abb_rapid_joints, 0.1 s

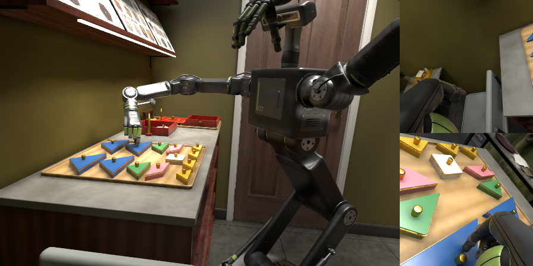R joints 88 47 -101 55 134 -77 -91, 544 -319 901, 0 0 -100, 1 100 0, 13, tips 15 27 124, 15 67 126, 6 43 74, -10 41 66, -21 39 59. L joints 7 130 38 114 122 -78 43, 343 254 1275, 0 0 -100, -100 0 0, 96, tips 15 12 123, 21 -106 124, 4 -106 125, -13 -107 122, -28 -104 102. Torso joints 406. Base. Camera 705 789 1196, -38 -90 -22, -93 38 4
T_ROB_R: MoveAbsJ [87.9,47.4,-101.0,55.1,133.8,-76.6,-90.7], vmax, fine, tool0;
T_ROB_R: g_MoveTo 12.9;
T_ROB_R: Set_thumb [15.0,27.2,124.0];
T_ROB_R: Set_index [14.9,67.3,125.5];
T_ROB_R: Set_middle [6.2,43.1,74.0];
T_ROB_R: Set_ring [-10.0,40.5,66.3];
T_ROB_R: Set_little [-21.5,39.4,59.2];
T_ROB_L: MoveAbsJ [7.2,130.0,37.9,113.6,121.9,-78.0,43.2], vmax, fine, tool0;
T_ROB_L: g_MoveTo 96.0;
T_ROB_L: Set_thumb [15.0,12.0,123.1];
T_ROB_L: Set_index [21.1,-105.7,124.2];
T_ROB_L: Set_middle [4.0,-106.2,125.3];
T_ROB_L: Set_ring [-12.6,-106.9,121.5];
T_ROB_L: Set_little [-28.2,-104.4,102.2];
Set_torso [406.0];
Set_base [0.0,0.0,0.0];

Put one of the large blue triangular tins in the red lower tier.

T_ROB_R: g_MoveTo 9.0;
T_ROB_R: Set_thumb [15.0,31.2,124.0];
T_ROB_R: Set_index [14.9,61.3,125.5];
T_ROB_R: Set_middle [5.7,43.4,73.8];
T_ROB_R: Set_ring [-10.0,40.6,66.4];
T_ROB_R: Set_little [-21.3,39.3,58.7];
